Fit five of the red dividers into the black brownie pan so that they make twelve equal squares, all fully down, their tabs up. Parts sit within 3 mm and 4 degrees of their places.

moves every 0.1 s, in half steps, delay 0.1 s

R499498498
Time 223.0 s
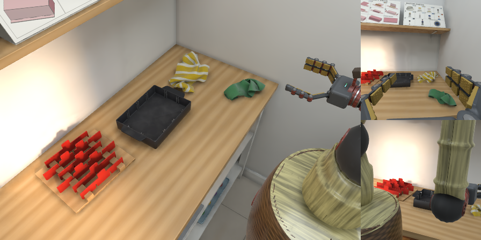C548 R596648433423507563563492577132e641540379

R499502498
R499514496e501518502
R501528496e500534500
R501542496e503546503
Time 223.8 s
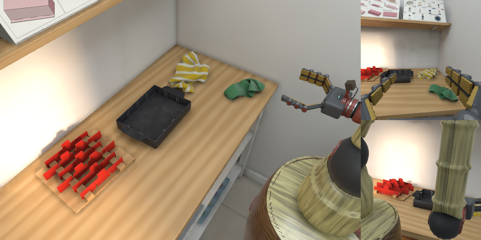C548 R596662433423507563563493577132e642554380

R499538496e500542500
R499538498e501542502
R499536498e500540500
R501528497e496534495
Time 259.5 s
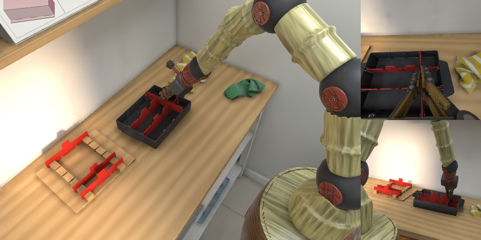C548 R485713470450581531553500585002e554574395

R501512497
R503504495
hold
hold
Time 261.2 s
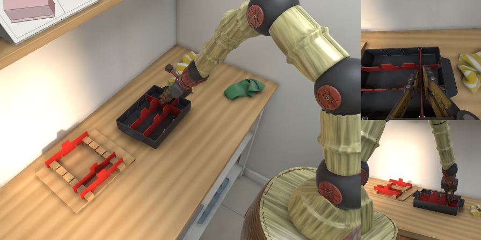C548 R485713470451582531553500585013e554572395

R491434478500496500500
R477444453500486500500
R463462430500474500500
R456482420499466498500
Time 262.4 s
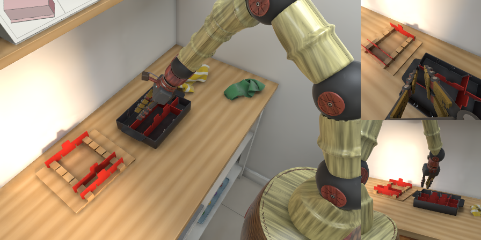C548 R463700431443582497493499600020e547562383

R461498424498460501500
R461496424498460501500
R459496425500460500500
R461498424500460500500
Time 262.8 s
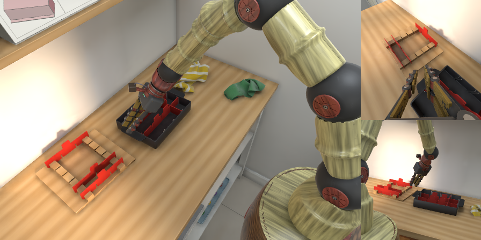C548 R455700415447583480464500593020e540563380

R461496424498460501500
R461496424498462501500
R462496426500462500500
R464496426500462500500
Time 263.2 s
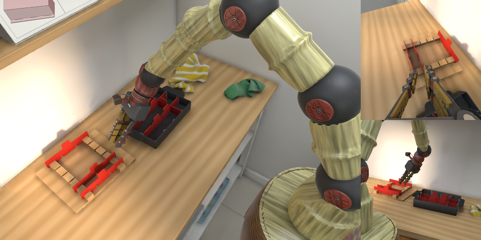C548 R446700398455583466439500579020e533566377

R464498426498464501500
R465500431499474503500
R470506440499484503500
R480508458
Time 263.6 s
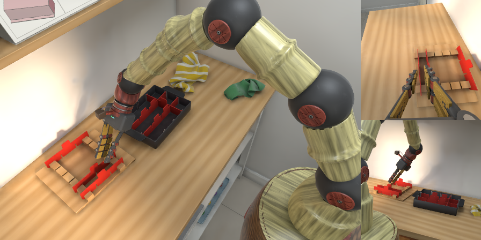C548 R438701383464583457423500564020e526570372

R490510476500498500500
R499504490
Re482504508
R503496501
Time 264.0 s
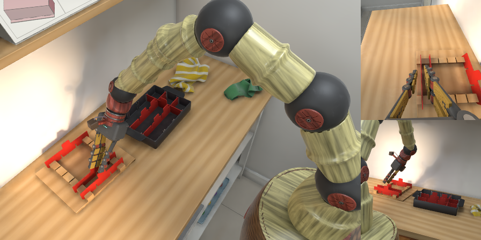C548 R435703378466583456421500562020e524571371

Re485506511
hold
hold
R504512499
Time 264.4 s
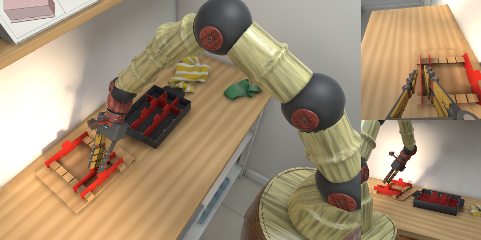C548 R435703378465583456421500562020e523570371

R504526499
R504538499
R503540501498500501480
R503534501
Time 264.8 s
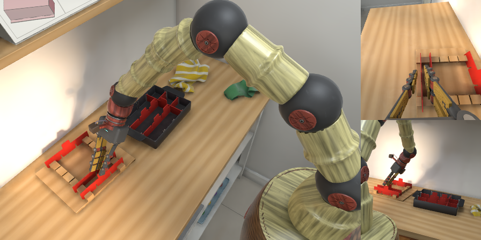C548 R435709378465583456421500562020e520575373

R503524501501500502500
R504512499
hold
hold
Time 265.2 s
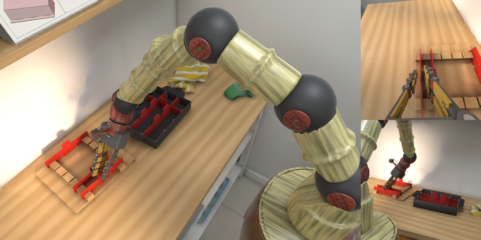C548 R435715378465582456421500562016e519578374

hold
hold
hold
hold
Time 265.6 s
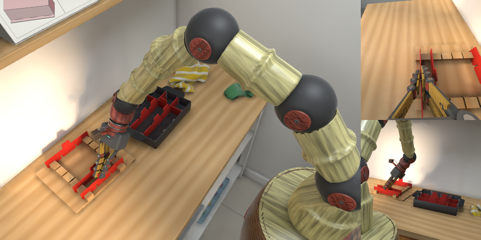C548 R435715378465582456421500562002e519578374

R503496501
R506496505
hold
hold
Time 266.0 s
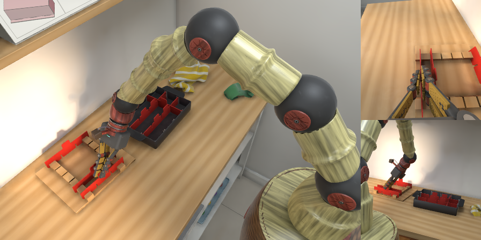C548 R435715379465582456421500562002e519578374

hold
R502476499
R502454499
R503428501
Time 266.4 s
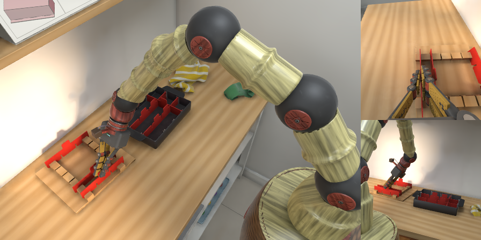C548 R435710379465583456422500562002e521575373

R504418501
R504424501
R504446499
R500472500
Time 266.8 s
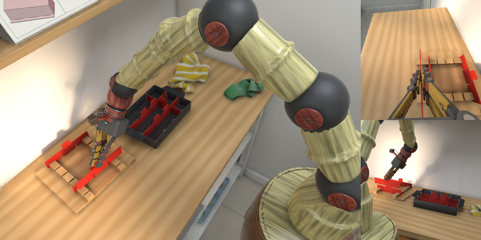C548 R436696378465583456422499562002e526567370

hold
hold
R504496501
hold
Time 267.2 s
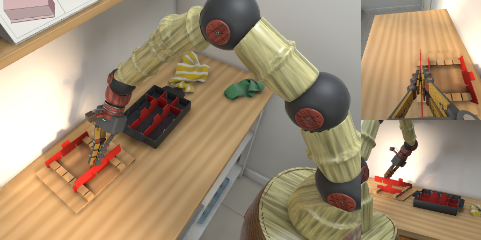C548 R435695379465583456421500562002e526566370

hold
hold
R504496501
hold
hold
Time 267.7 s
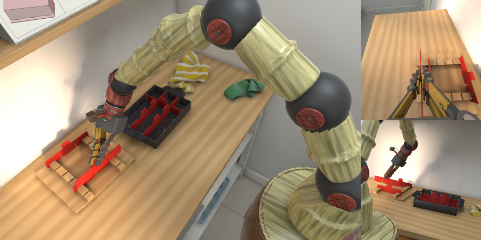C548 R436695379465583456421500562002e527566370

hold
R511490513500502500500
R518488530500506500500
R528488550498516501500
R536492560499526503500
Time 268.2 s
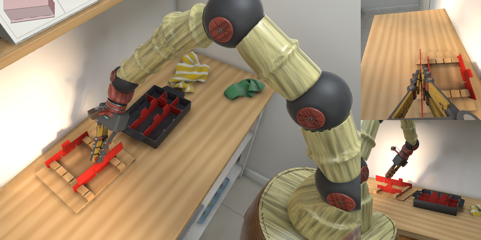C548 R438694383464583457424500565002e529565372

R537494564501532502500
R537496562501536502500
R534496561501538502500
R534496561501538502500
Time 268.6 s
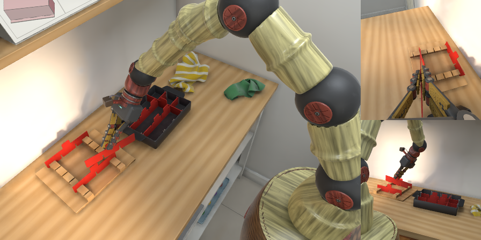C548 R445694396452581467442499581002e537561375

R535496562500538500500
R537498562500538500500
R537496562501538502500
R536498560501538502500
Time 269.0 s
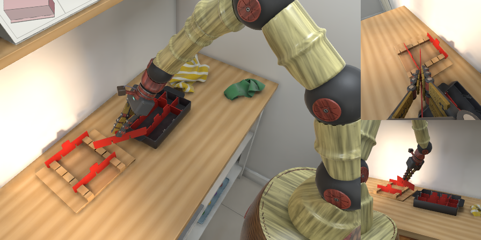C548 R452694410445581481467499594002e543558377

R535496562501538502500
R536498560501538502500
R536498560501538502500
R536496560501538502500
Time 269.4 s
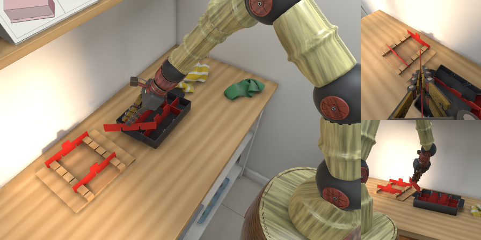C548 R458694423440580497494499600002e548557378

R537496562501538502500
R536496560501538502500
R534496561501538502500
R533498559500538500500
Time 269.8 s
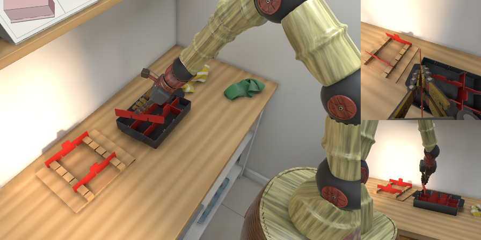C548 R466693436440579514522499598002e552557378

R533498559501536502500
R533498557501534502500
R532502555501530502500
R528504550500522500500
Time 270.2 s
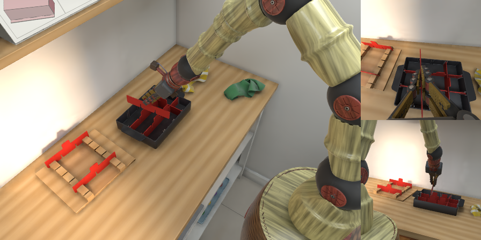C548 R472694449445578529546500589002e554559379

R522508537500514500500
R516510522
R507506508
hold
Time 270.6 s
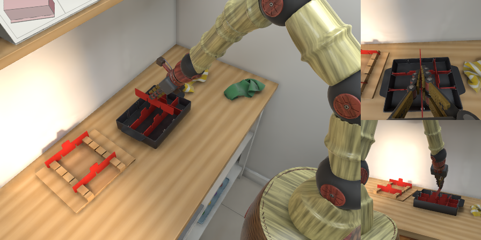C548 R477697457448579533554501584002e554561382

hold
hold
hold
hold
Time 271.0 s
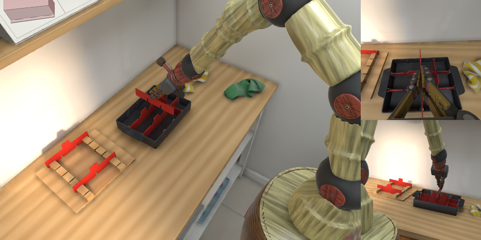C548 R476697457448579533554500584002e554561382

R501498496
R499498496
R499498496
hold
hold
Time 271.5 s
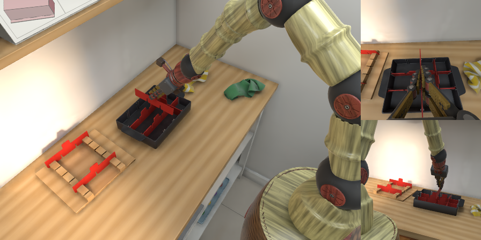C548 R476697456448579533554500584002e554561381

hold
R501510497
R501524497
R505532496e485526518
R509532495e486524515
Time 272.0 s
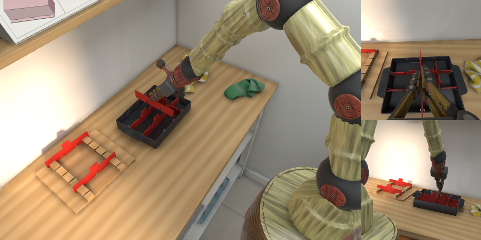C548 R476701456448579533554501584002e553564383

R510532493e489526512
R510532491
R505530496498502494500
R501534497494502489500
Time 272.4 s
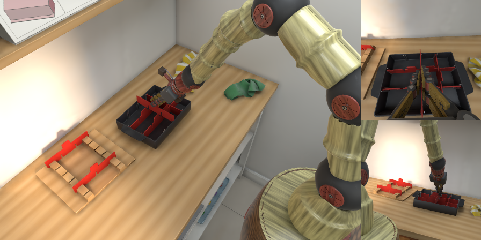C548 R477708456447578533554500584002e551569385

R499542498494500489500
R504540499496500495500
R504518499
hold
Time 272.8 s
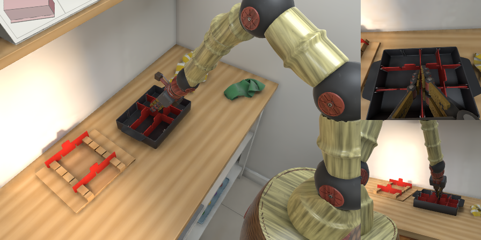C548 R476715456452582531554500584002e548572388

R503500497499500498500
hold
hold
R503500497499500498514
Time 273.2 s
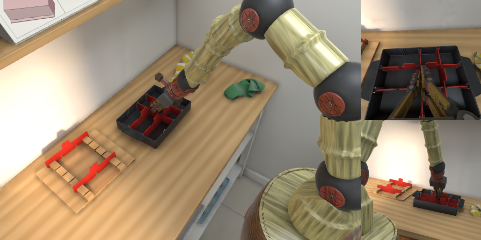C548 R476715456452582531554500584002e547572388

R503500497499500498507
hold
hold
hold
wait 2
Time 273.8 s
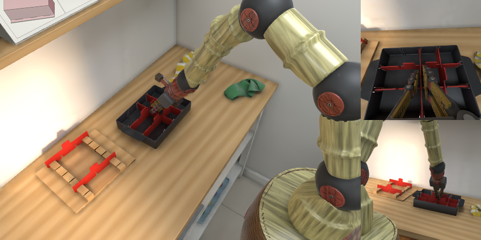C548 R476716456452582531554500584013e547572389

R503496497
hold
hold
hold
R501480497
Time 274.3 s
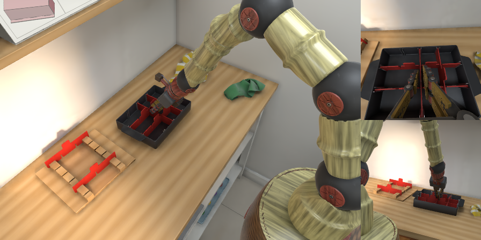C548 R476715456453583531554500584013e547572389

R499460496500500500507
R492440494500498500500
R483436486500496500500
R460446475500484500500
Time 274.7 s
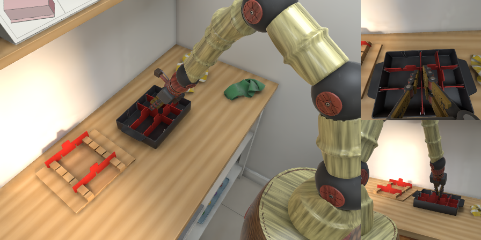C548 R475707456452583530553500585013e548564386

R438464463500472500500
R430484459500466500500
R433492461501462502500
R437494459501460502500
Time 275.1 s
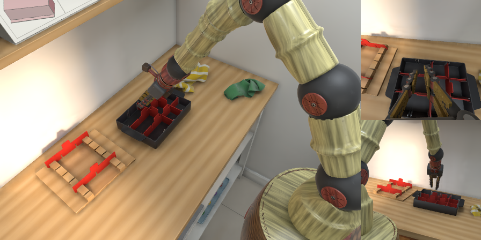C548 R462701448448583520536500593020e543562386

R439494459499460503500
R439496461499462503500
R437496461501462502500
R435496462500460500500
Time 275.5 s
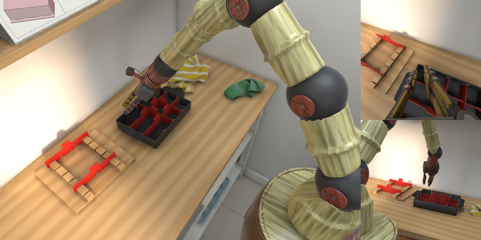C548 R449700440444582504507500600020e537566387

R435496462500460500500
R437496461499462503500
R437496461499462503500
R437494461499462503500
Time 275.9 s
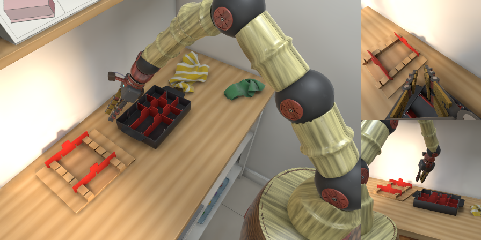C548 R434700432445583488479500598020e530573388

R437496461501460502500
R440496463501460502500
R437496461499462503500
R439496461499462503500
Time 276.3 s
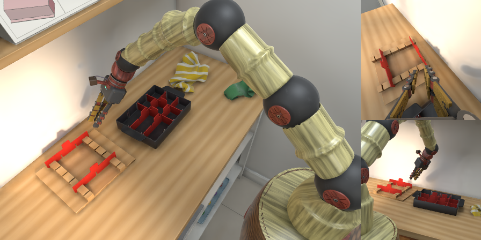C548 R420700424451583472451500587020e521584389

R437496461499462503500
R440496463501464502500
R440498463501466502500
R444500463499474503500
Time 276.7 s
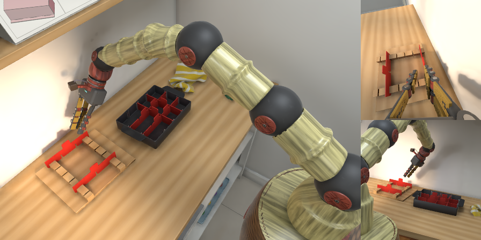C548 R407700416460583460429500570020e511599388

R450504468499482503500
R466508477
R479508486
R494504494499500503500
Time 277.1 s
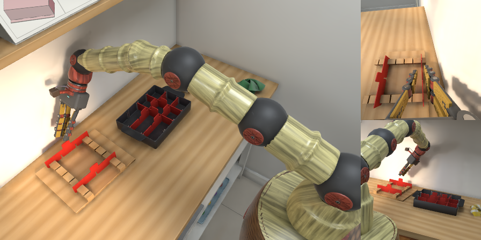C548 R396703410465582455421500562020e505611387

hold
hold
hold
hold
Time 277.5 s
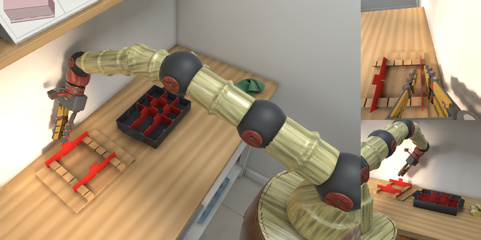C548 R396703409465582455421500562020e505612387

hold
hold
R506494500
hold
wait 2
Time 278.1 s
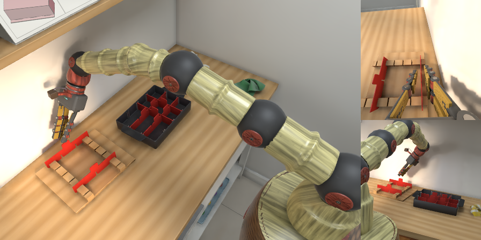C548 R396703410464582455421500562020e505611387

R506510500
R506524500
R506536500
R504536501501500502480
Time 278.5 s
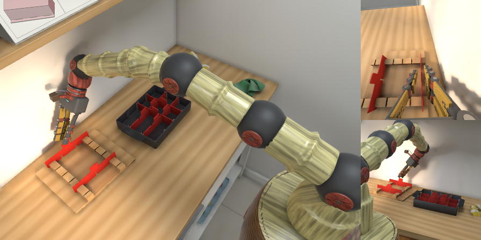C548 R396708410465582455421500562020e504614387

R506534498
R506524498
R504510499
hold
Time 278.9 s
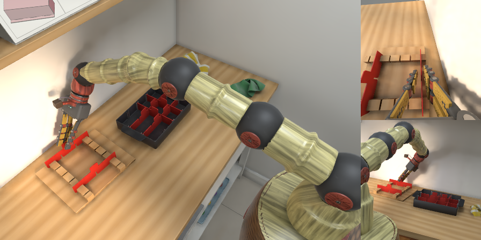C548 R396714410464582455421500562012e504618388

hold
hold
hold
hold
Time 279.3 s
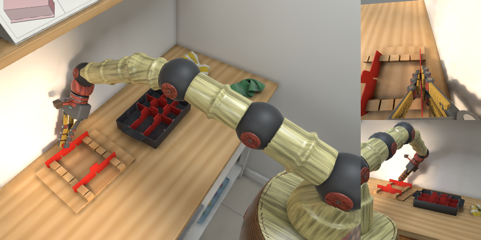C548 R396714410464582455421500562002e504618388

R506476498
R506454498
R504426499
R506418498
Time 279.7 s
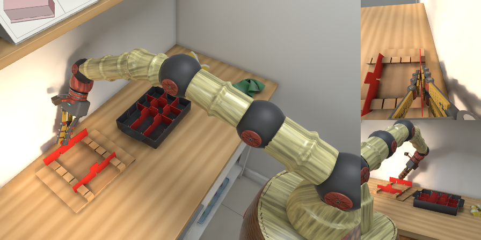C548 R396706410464582455421499562002e505612387

R504424499
R504446499
R504472499
R504488501
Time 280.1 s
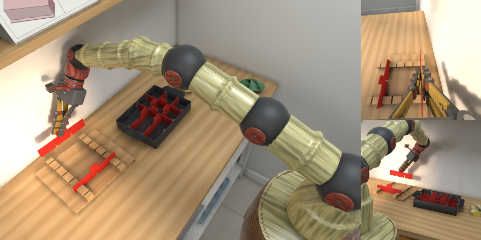C548 R396695410464582455421499562002e506606386

hold
R504494501500500500500
R504494499
hold
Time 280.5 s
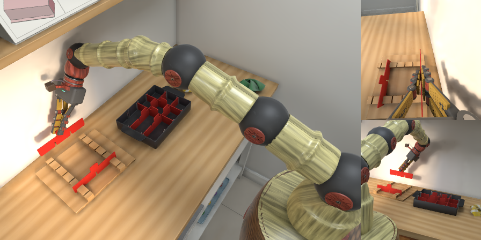C548 R396695410464582455421500562002e506607386

hold
hold
R521492506500502500500
R536488514500506500500
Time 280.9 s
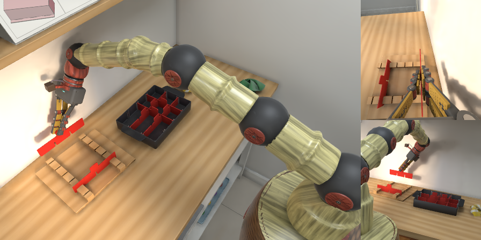C548 R397695410465582455422500562002e507605386

R551486522499518503500
R560492523499526503500
R561494527501534502500
R558494525500536500500
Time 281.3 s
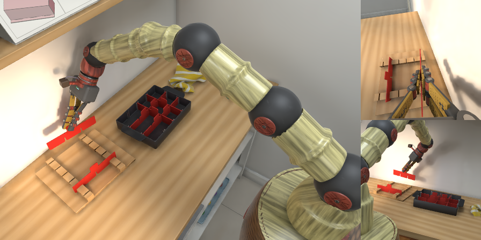C548 R408694415455581462434499575002e516589386

R558496525500536500500
R558498525500536500500
R558496525500538500500
R561496527500538500500
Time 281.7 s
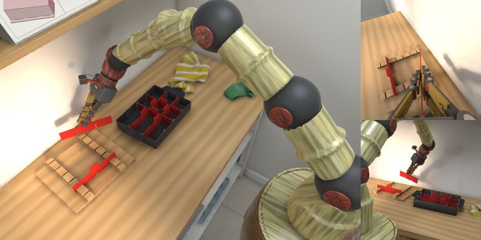C548 R420694420446580476457499590002e525576385

R561494527501536502500
R558496525499536503500e525468498
R558496525498538501500e522470497
R558498525500538500500e523474495
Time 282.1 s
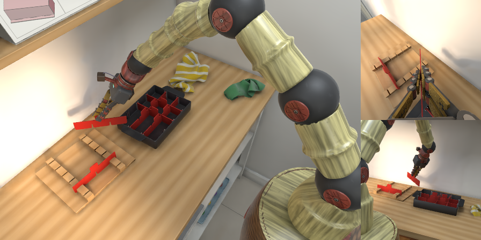C548 R432693426440579491484499599002e533566383

R560500523500536500500e523480493
R558496525501536502500e523482493
R558496525501538502500e521482493
R560498525498538501500e516486491
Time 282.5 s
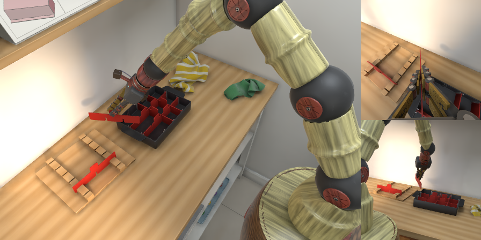C548 R444694432438578508512499599002e539560380

R560496525498538501500e517486493
R560500523501536502500
R557500522501536502500
R557500522500534500500
